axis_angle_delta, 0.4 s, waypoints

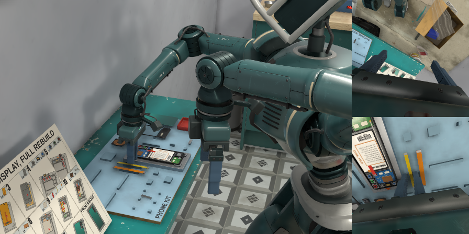R 457 -244 824, 0 0 -100, 34 94 0, 16. L 307 282 1098, 0 0 -100, 0 100 0, 110. Base. Camera 456 1147 1625, -8 -90 -43, -100 7 4

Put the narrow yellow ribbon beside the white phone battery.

right position: -0.2 0.0 -1.4; rotation: -0.04 -0.17 -0.98 0.1; gripper: 1.5
base: 0.0 0.0 0.0
